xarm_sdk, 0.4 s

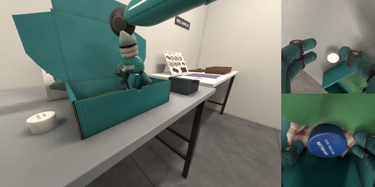R 574 12 33, 31 -16 -94, 47 88 0, 74, tips 0 -47 145, 12 45 147, -12 45 147. L 351 351 201, -1 0 -100, 100 -1 -1, 35, tips 0 26 146, 12 -25 146, -12 -25 147. Base. Head 0 19. Camera 189 0 151, 95 0 -33, 0 -100 0
right.set_servo_cartesian([573.8, 11.7, 32.5, 179.9, 20.4, 152.1])
right.set_gripper_position(502)
right.move_thumb(0.0, -46.5, 145.5)
right.move_index(11.5, 44.8, 146.6)
right.move_middle(-11.5, 45.2, 146.6)
left.set_servo_cartesian([350.7, 350.6, 200.9, -179.6, 0.2, 89.3])
left.set_gripper_position(233)
left.move_thumb(0.0, 26.3, 145.6)
left.move_index(11.5, -25.4, 146.4)
left.move_middle(-11.5, -25.3, 146.6)
base.move(0.0, 0.0, 0.0)
head.move(0.0, 19.0)

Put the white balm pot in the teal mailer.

right.set_servo_cartesian([561.7, 17.6, 88.8, 179.9, 20.4, 152.1])
right.set_gripper_position(466)
right.move_thumb(0.0, -41.6, 145.5)
right.move_index(11.5, 41.9, 146.6)
right.move_middle(-11.5, 42.2, 146.6)
left.set_servo_cartesian([365.3, 401.8, 194.5, -181.3, -2.2, 78.9])
left.set_gripper_position(433)
left.move_thumb(0.0, 41.3, 145.6)
left.move_index(11.5, -40.4, 146.4)
left.move_middle(-11.5, -40.3, 146.6)
base.move(0.1, -0.2, 0.0)
head.move(0.1, 19.0)
